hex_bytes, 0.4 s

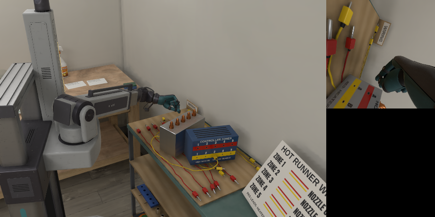R 100 908 1620, 68 34 -64, 69 -1 73, 0, tips 14 54 117, 22 51 120, 5 41 117, -8 29 68, -17 31 59. Base. Camera 1884, 1 48 88, 100 -1 0

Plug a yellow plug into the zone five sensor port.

82E7ED943800800800FFF7B26A99238378C58708188B888180380A80B803800817800800800
